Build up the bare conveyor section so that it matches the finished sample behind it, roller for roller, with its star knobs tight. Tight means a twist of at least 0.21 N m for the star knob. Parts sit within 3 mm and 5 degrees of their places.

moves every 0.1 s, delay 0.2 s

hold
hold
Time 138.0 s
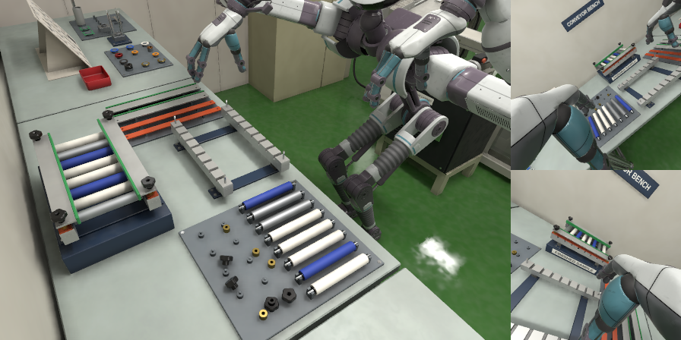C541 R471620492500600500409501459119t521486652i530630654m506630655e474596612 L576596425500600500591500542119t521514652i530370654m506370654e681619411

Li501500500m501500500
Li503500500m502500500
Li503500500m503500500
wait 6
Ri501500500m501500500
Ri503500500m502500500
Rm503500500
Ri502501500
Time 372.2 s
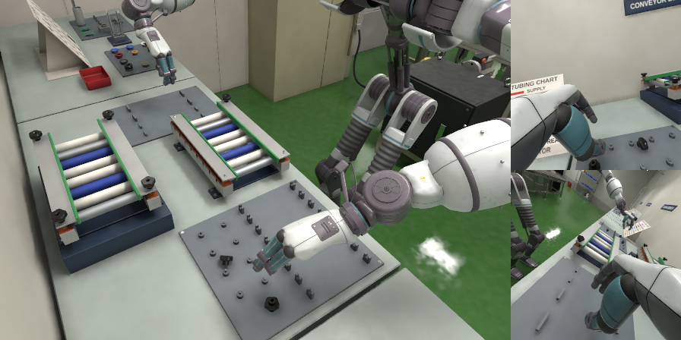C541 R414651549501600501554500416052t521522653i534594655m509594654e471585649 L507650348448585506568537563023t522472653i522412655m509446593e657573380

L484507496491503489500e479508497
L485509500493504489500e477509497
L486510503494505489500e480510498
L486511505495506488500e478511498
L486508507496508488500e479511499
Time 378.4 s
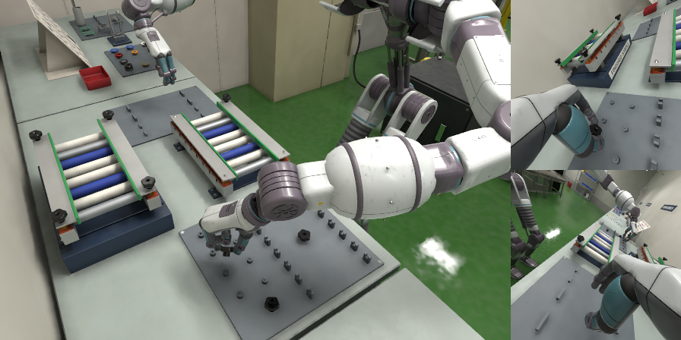C541 R414652549501600501554500416052t521522653i534594655m509594654e471586649 L485667369500600505599501487013t521465653i523419654m509445579e620597379

L545502495520499497500
L544501496521499497500
L545502497521498497500
L545502496521498497500e525502502
L545502496521498498500
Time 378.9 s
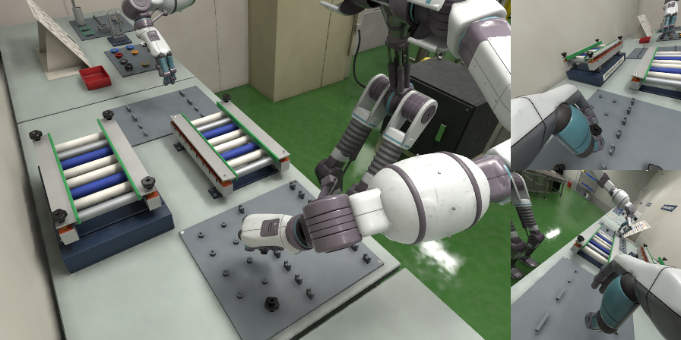C541 R414652549501600501554500416052t521522653i534594655m509594654e471586649 L508665369502593537600501490013t521465653i523419654m509445579e636599379

L545503496521498498500
L543504496520499497500
L539505497518499497500
L532509498515499498500
L523517499511500498500
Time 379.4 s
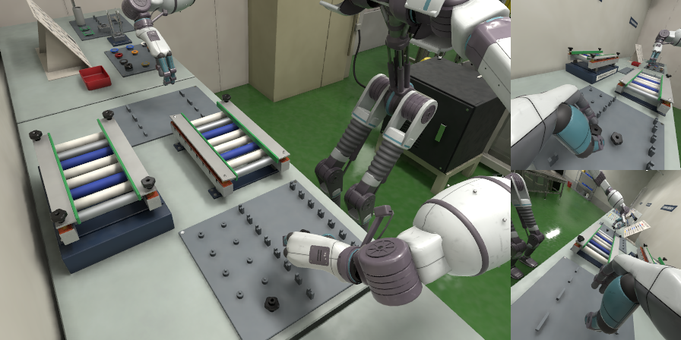C541 R414652549501600501554500416052t521522653i534594655m509594654e471586649 L530665369503575566600502494013t521465653i523419654m509445579e649601381

L513520500507500499500
L505517500e495505500
L501510500501500499500
L500504500
hold
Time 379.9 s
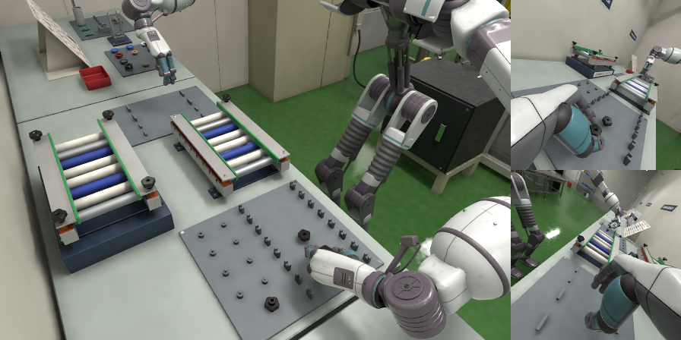C541 R414652549501600501554501416052t521522653i534594655m509594654e471586649 L541672369503563578600501496013t521465653i523419654m509445579e651604382

hold
hold
hold
L500503501501500501500
L500506503503500502500
L500508503
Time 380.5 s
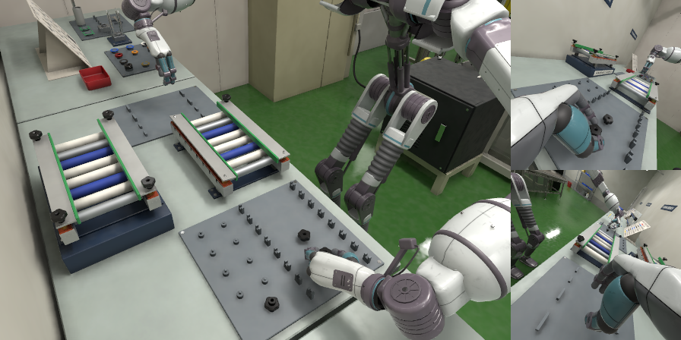C541 R414652549501600501554500416052t521522653i534594655m509594654e471586649 L541673369503562578600500496013t521465653i523419654m509445579e651604382

L499507501
L499506500
L500505501t502488497i502511497m500499500
Lt501496499i501504499m500499500
L500500500t500501500i500499500m500501500
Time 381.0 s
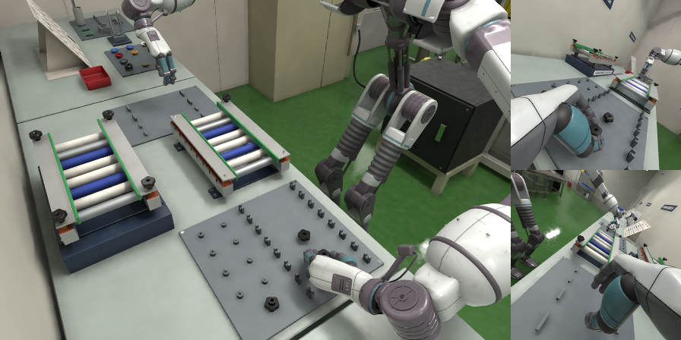C541 R414652549501600501554500416052t521522653i534594655m509594654e471586649 L541676370502560580600502496013t521465653i523419654m509445579e649607383

Lm500501500
Lt500501500
Li500499500
Lt500503500i499497500
Lt500505500i499495500m500500504
Lm500500507
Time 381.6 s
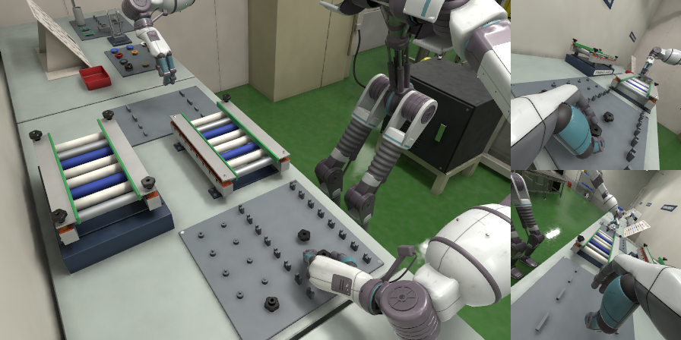C541 R414652549501600501554500416052t521522653i534594655m509594654e471586649 L541677370502560580600502496016t521468653i523417655m509445579e649607383

Lm500502509
Lm500500508
Lm500500506
hold
Lm500500502
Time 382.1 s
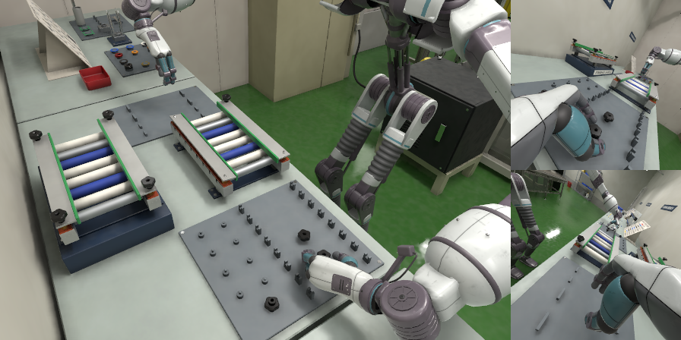C541 R414652549501600501554500416052t521522653i534594655m509594654e471586649 L541677370502560580600502496023t521472653i522412655m509447588e649607383

hold
L500500499
L500497495
L499492491m499499501
L499488489
L500485489
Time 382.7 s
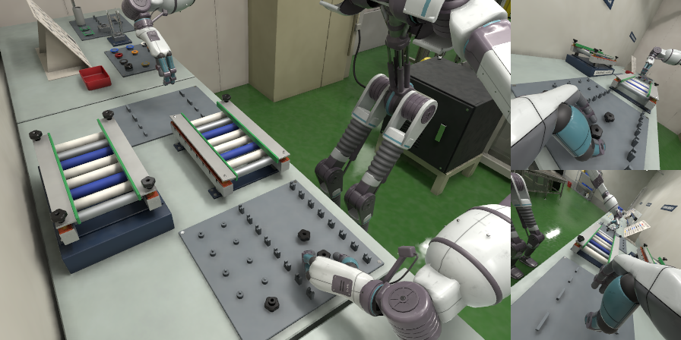C541 R414652549501600501554500416052t521522653i534594655m509594654e471586649 L541676369502560580600502496023t521472653i522411655m509446592e649607383

L500481492
L500478497
L500481500
L500487500
L500494500
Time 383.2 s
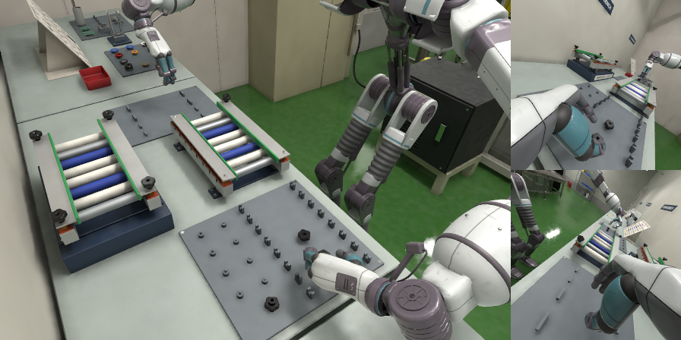C541 R414652549501600501554500416052t521522653i534594655m509594654e471586649 L541667365502560580600502496024t521472653i522411655m508445593e649605382

L500498500
hold
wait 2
Lt500501501i500498501m500500501
Lt500510502i501489502m500499511
Lt500524502i502476502m499482542
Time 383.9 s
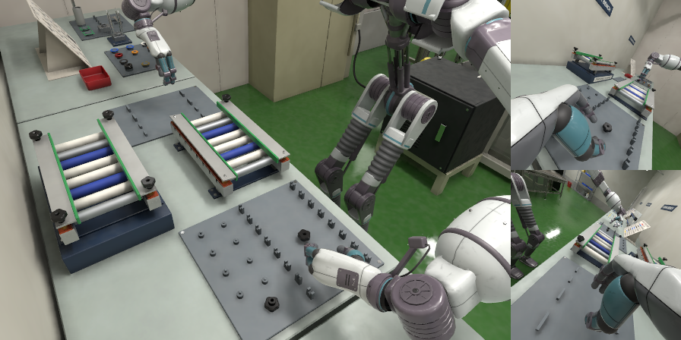C541 R414652549501600501554500416052t521522653i534594655m509594654e471586649 L541664365502560580600502496024t521472653i522411655m508445593e650603382

Lt501531500i506467499m498455556
Lt501530497i508474497m500431544
Lt500519497i508484497m502450519
Li506494498m502471502
Lm502487500
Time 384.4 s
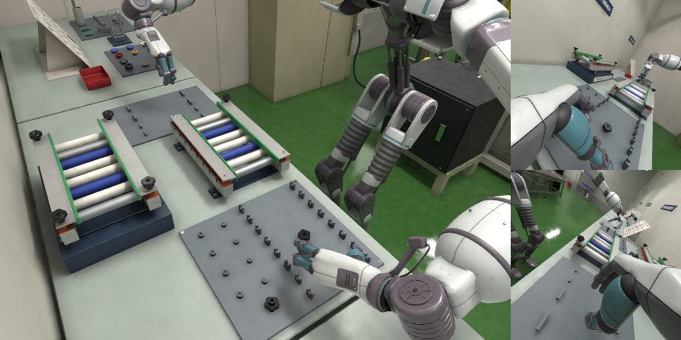C541 R414652549501600501554500416052t521522653i534594655m509594654e471586649 L541664365502560580600502496105t522508654i529376655m507390654e650603382

hold
Lt500496501i500498499m500502500
L499500503496500500500t500492501i500502499m500509499
L497500508491501501500t500489501i500504499m500511500
L495499513486501502500t500489500i500507499m500511500
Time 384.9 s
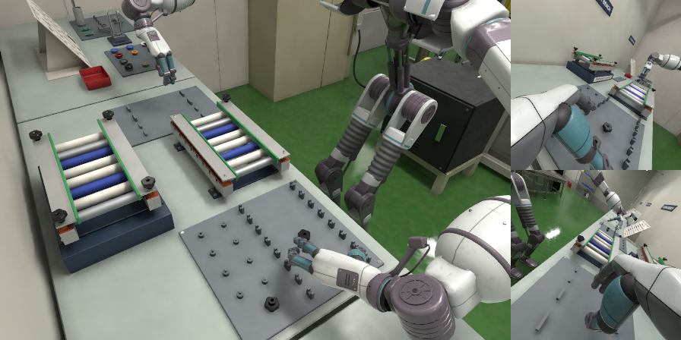C541 R414652549501600501554500416052t521522653i534594655m509594654e471586649 L541664365502561579600502496116t521511653i533376656m509374655e650603382

L494499516483501502500t500489500i501508499m500510500e518483500
L494499517482500501500t500490500i500510500m500511500e519481500
L494499517482500501500t500490500i500510500m500511500
L494501517482500502500t500489500i500511500m500511500
L494501517481501502500t500489500i500511500m500511500
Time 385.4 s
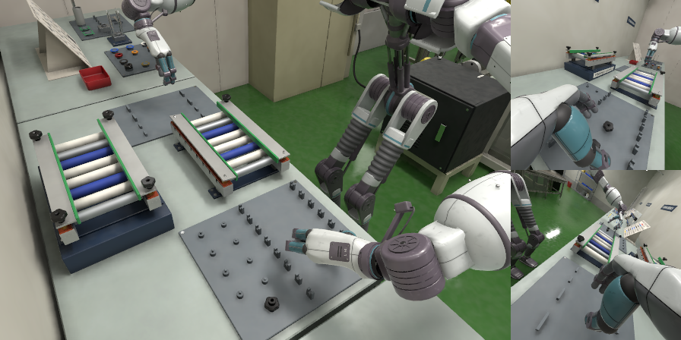C541 R414652549501600501554500416052t521522653i534594655m509594654e471586649 L538665371503580561600501494083t521494653i533389654m509391654e657597382

L494501518481501502500t500490500i500511500m500511500
L494500518482501502500t500491500i500510500m500511500
L494500518482501502500t500491500i500511500m500506500
L494501517482501502500t500491500i500506500m500505500
L494501515483500502500t500498500i500505500m500504500
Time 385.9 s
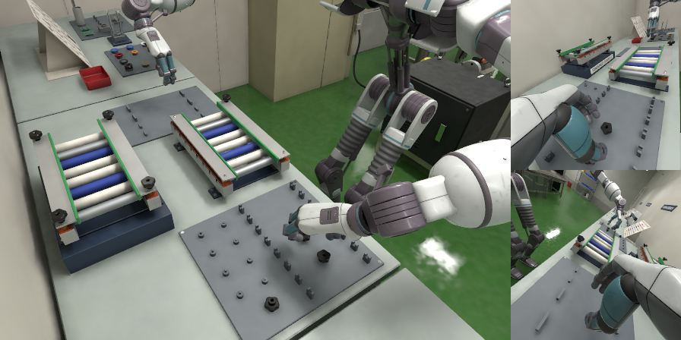C541 R414652549501600501554500416052t521522653i534594655m509594654e471586649 L534666379502595532600501492051t521478653i533406655m509409654e664591383

L495501514485500502500t500497500i500504500
L496501512488501501500t500499500i500501500m500501500
L497501510490501501500t501493499i500503500m500503499
L498503507494500500500t500499500i500501500m500501500
L499505503496500500500t500497500i500502500m500502500
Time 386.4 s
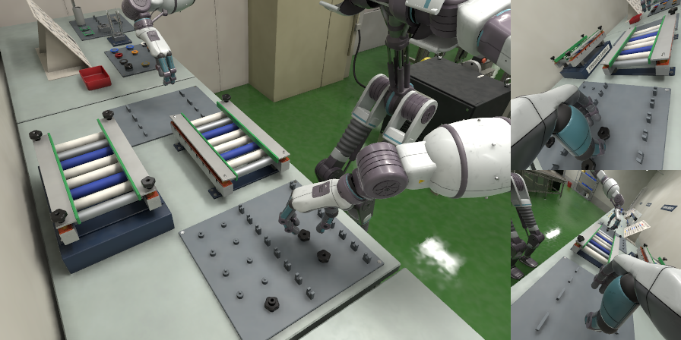C541 R414652549501600501554500416052t521522653i534594655m509594654e471586649 L531667385500600506600500491038t521472653i533413655m509413654e666589383

L499505501t500501500i500499500m500499500
Lt500501500m500499500
hold
hold
Li500501500
hold
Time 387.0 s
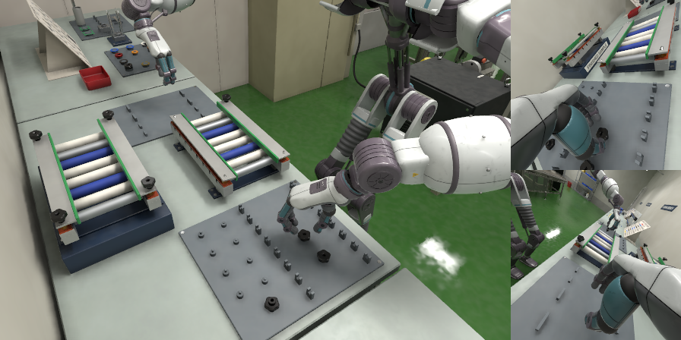C541 R414652549501600501554500416052t521522653i534594655m509594654e471586649 L531669387500600500600500490036t522470653i533414655m509414654e666590383

hold
L500506501
L500512501500500501500
L500514501
L500511500
L500509501
L500509501
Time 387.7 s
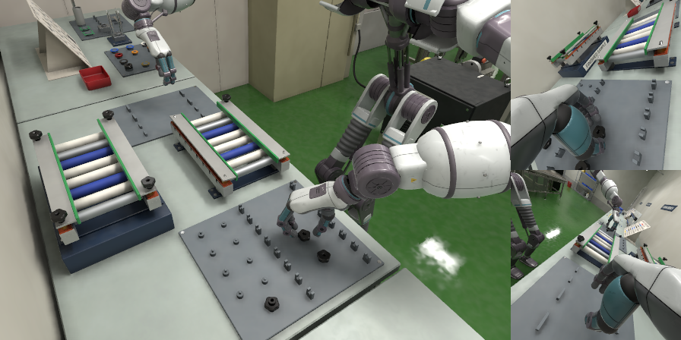C541 R414652549501600501554500416052t521522653i534594655m509594654e471586649 L531673387500600500600501490036t521470653i533414655m509414654e665591383

L500506500
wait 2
Lt500499500i500501500m500501500
Lt500496500i500505500m500504500
hold
Lt500496500i500505500m500504500
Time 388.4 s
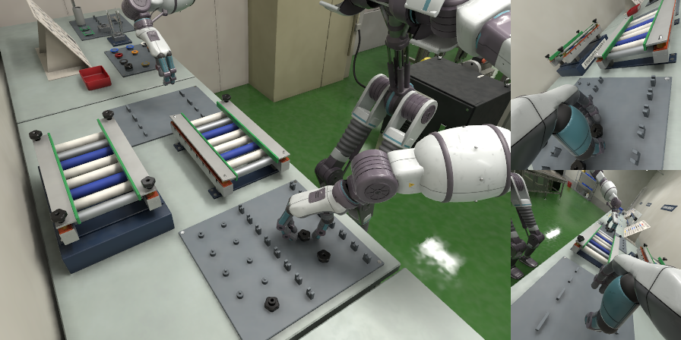C541 R414652549501600501554500416052t521522653i534594655m509594654e471586649 L531676387499600500600501490035t521470653i533414655m509414654e665592383

Lt500496500i500505500m500504500
Lt499500500i500505500m500504500
Li500501500m501500500
Lt501491498i499503499m500503499
Lt502481495i499506498m499506497
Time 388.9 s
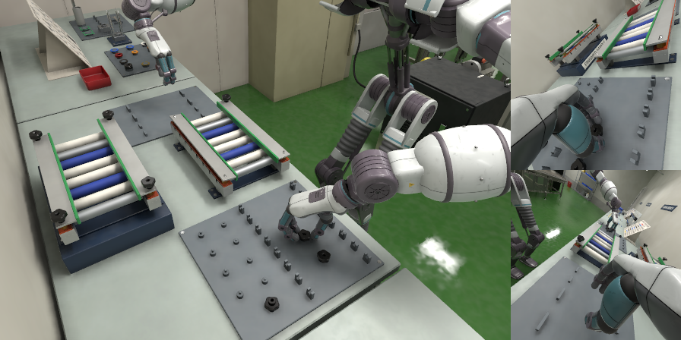C541 R414652549501600501554500416052t521522653i534594655m509594654e471586649 L531676387499600500600501490026t522467653i534421655m509419655e665592383

Lt503476493i499510497m499510496
hold
Li498512496m500511496
Lt502479494
hold
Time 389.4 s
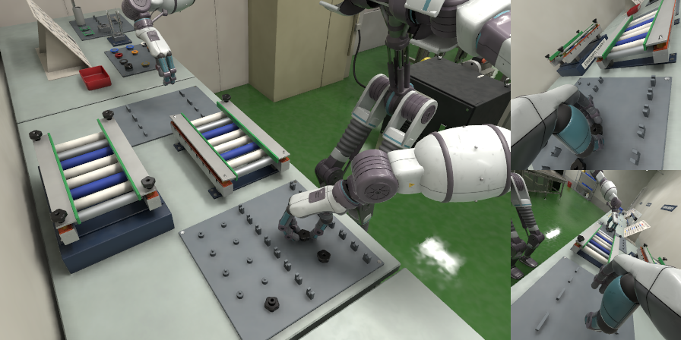C541 R414652549501600501554500416052t521522653i534594655m509594654e471586649 L531676387499600500600501490022t522463652i534422655m509420654e665592383

Lm499511496
L500499500
L500494500
L500487500
L500478500e504491500
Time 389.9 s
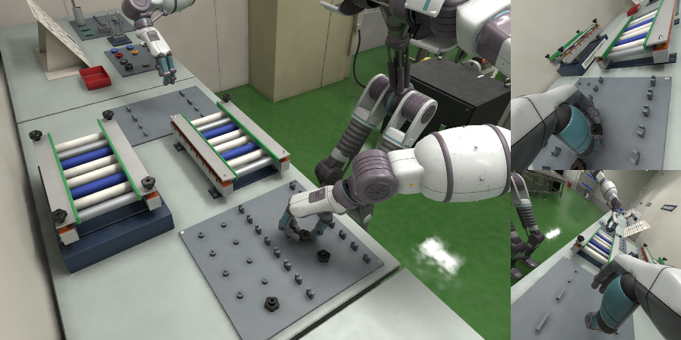C541 R414652549501600501554500416052t521522653i534594655m509594654e471586649 L531676387499600500600501490022t522464653i533422654m509420654e665592383

L500471501e504489500
L500462500e505487500
L500457502
L498455512500502499500
L496462526500504499500
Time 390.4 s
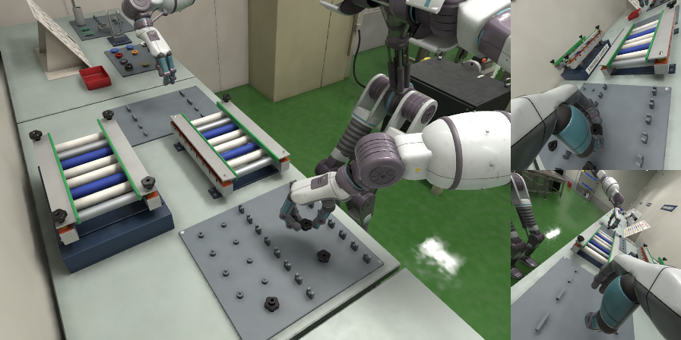C541 R414652549501600501554500416052t521522653i534594655m509594654e471586649 L531664387499600500600501490022t522464653i533422654m509420654e667588383

L493477539500507500500
L492491547500508500500
L492499550500509499500
L492500550501509499500
L491500551501509500500e478506495
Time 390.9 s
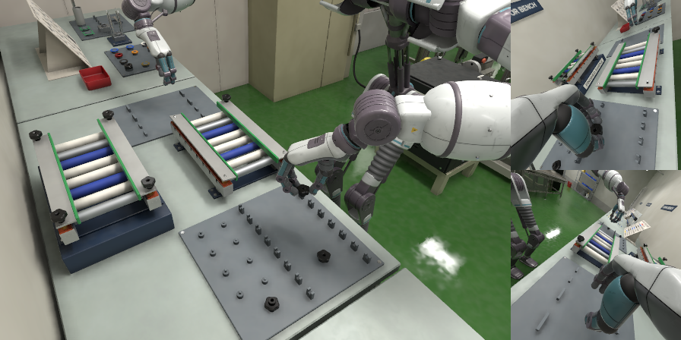C541 R414652549501600501554500416052t521522653i534594655m509594654e471586649 L528648402499600500598501482022t522464653i533422654m509420654e665586382

L491500551501509500500e475506495
L492499551500509500500e472508496
L492500549500508500500e472510496
L492500545501507500500e473509497
L494501539501507500500
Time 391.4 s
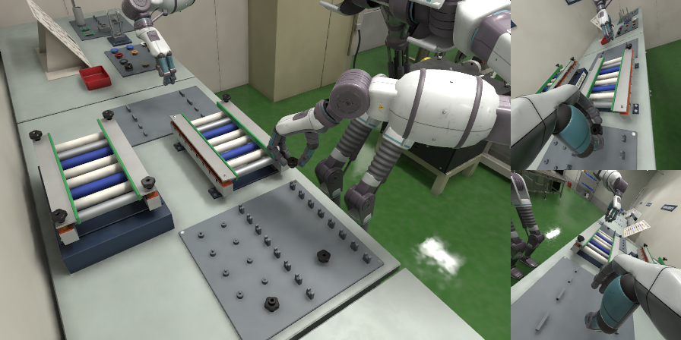C541 R414652549501600501554501416052t521522653i534594655m509594654e471586649 L523648428500600500594500467022t522464653i533422654m509420654e653590380

L495501531501506500500
L497505524501504500500
L497506515
L499507506500501500500
L500505502
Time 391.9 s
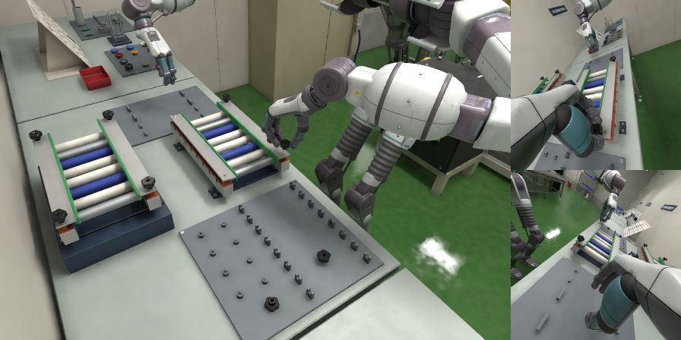C541 R414652549501600501554500416052t521522653i534594655m509594654e471586649 L520649447500600501590500456022t522464653i533422654m509420654e641594379

L500502500
hold
hold
L500500500
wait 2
L500502501
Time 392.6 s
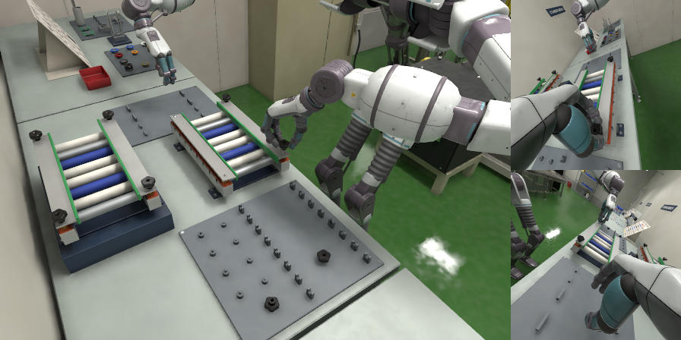C541 R414652549501600501554500416052t521522653i534594655m509594654e471586649 L519651448500600501590500456022t522464653i533422654m509420654e639596379

L501504501
L501505501
L500504500
L500504500
L500503500
L500503500
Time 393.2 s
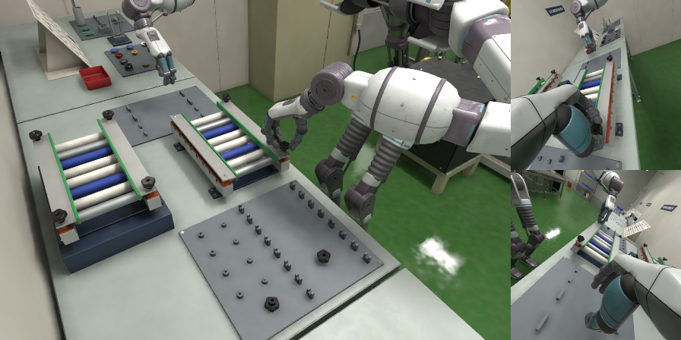C541 R414652549501600501554500416052t521522653i534594655m509594654e471586649 L519653449500600501590500456022t522464653i533422654m509420654e640596379

hold
L500502500
hold
hold
hold
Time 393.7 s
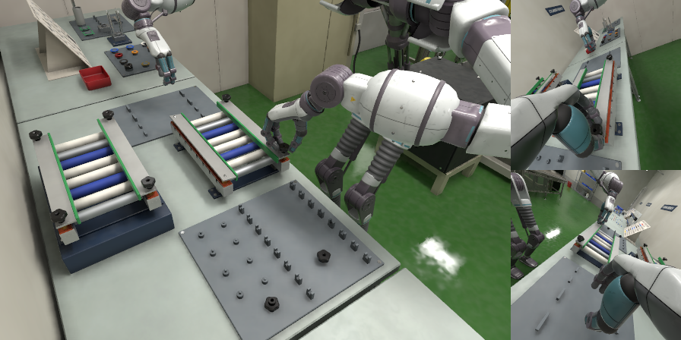C541 R414652549501600501554500416052t521522653i534594655m509594654e471586649 L519654448500600501590500456022t522464653i533423654m509421654e640597379

hold
L500501500500508500500
L500501500500516500500
L500502500500520500500
L500502501500521500500
L500501500500521499500
L500501500500519499500e487499499
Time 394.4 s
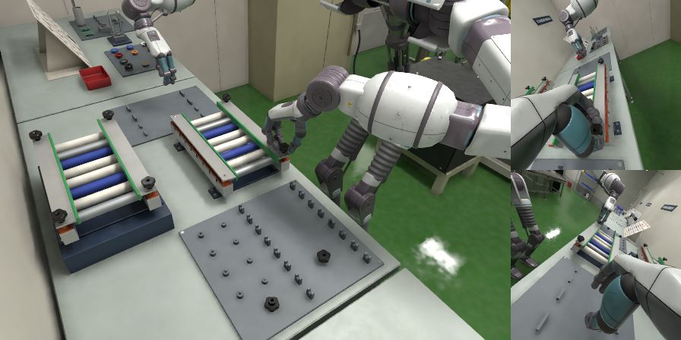C541 R414652549501600501554501416052t521522653i534594655m509594654e471586649 L519654448500600501580501441022t522464653i533423654m509421654e638597379

L500499501500512499500
L500497501500505500500
L500497501
hold
hold
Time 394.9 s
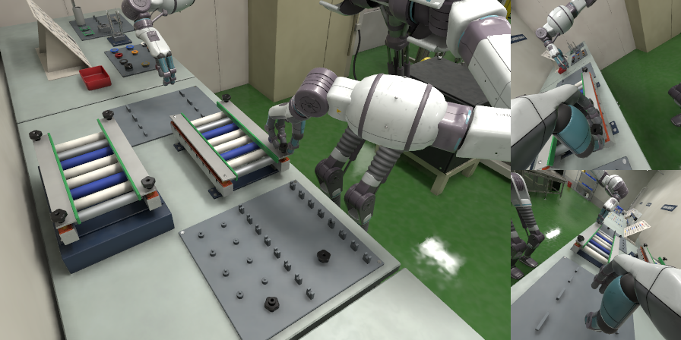C541 R414652549501600501554501416052t521522653i534594655m509594654e471586649 L519654448500600501563500422022t522465653i533423654m508421654e634597379

hold
L500499501500508500500t501477493m500509496
L500500500500518500500
L500500500500533499500e473518504
L500500500500546499500
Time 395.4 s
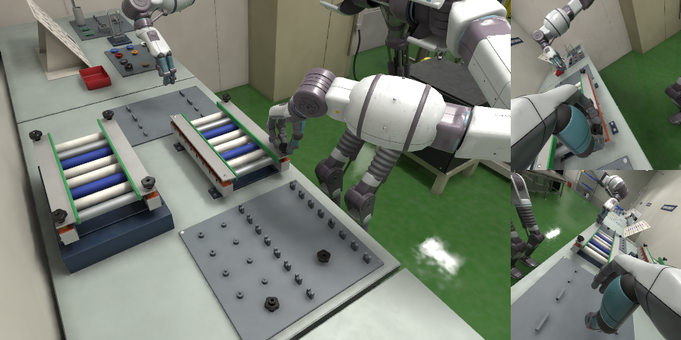C541 R414652549501600501554501416052t521522653i534594655m509594654e471586649 L519654448500600500557500418022t522464653i533423654m509421654e633597379

L500500501500554499500
L499499501500557499500t501482495i499508497m500508497
L499499501500558499500t500493498i500503499m500503499e438504512
L500499501499555499500t500501500i500499500m500499500
L501500502498536499500
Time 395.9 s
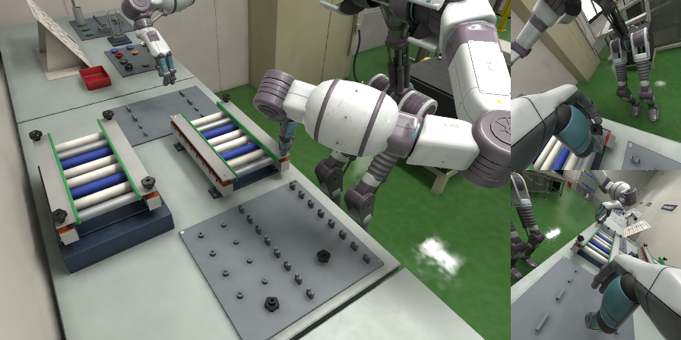C541 R414652548501600501554501416052t521522653i534594655m509594654e471586649 L519654448499600501475501403023t521464653i534423654m509421654e613605382

L502501502m500499500
L504501503t499499500i500499500m500498500
L505501505t499500499i500497500m500497500
L503501510499498500500t499501499i500493500m500496500
L499501515499496500500m500496500
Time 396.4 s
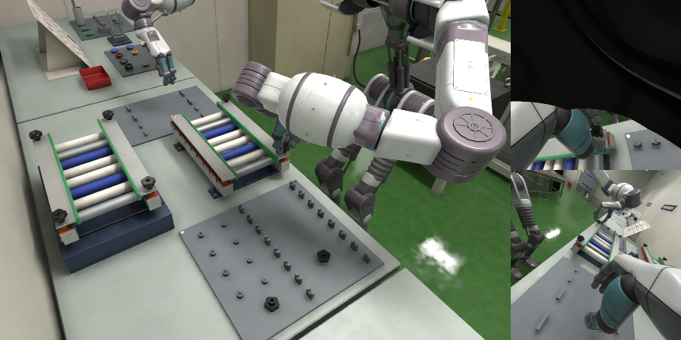C541 R414652549501600501554501416052t521522653i534594655m509594654e471586649 L520654449500600501438500422030t521471654i533421654m509419654e598605385

L499501517500495499500
L501501516500495499500t499491499
L506501514500495500500t500487499e503500499
L510501512501495500500t503484499e507499497
L513500508501494500500t506483499
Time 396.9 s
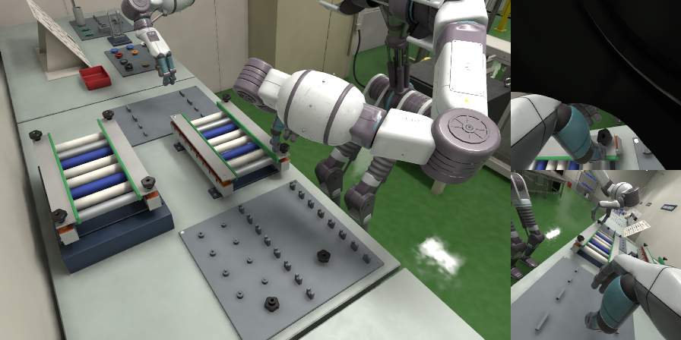C541 R414652549501600501554500416052t521522653i534594655m509594654e471586649 L519655455500600499444499417046t517481653i533415654m509414654e597606386

L515501503500494500500t511482499
L515500496500494500500t513488499
L513501491500494499500t513496500
L507502488501493499500t509503501
L502502487501494500500t504505501i500499500
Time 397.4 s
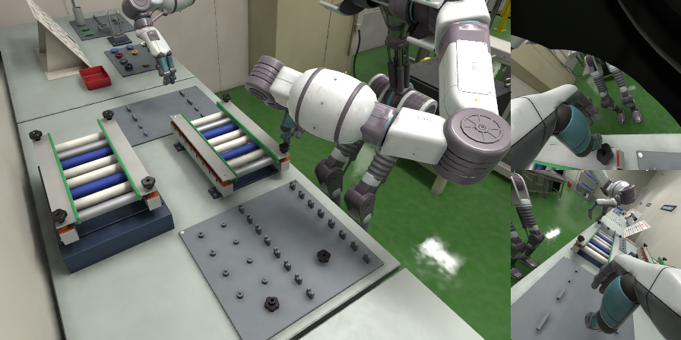C541 R414652549501600501554500416052t521522653i534594655m509594654e471586649 L525654458500600500450499413024t521459651i533415654m509414654e601606384

L497501488500494500500t501508501
L493500490500495500500t498508501
L489500492500495500500t496510502
L487501495500495500500t493510502
L485501500500495500500t491509501
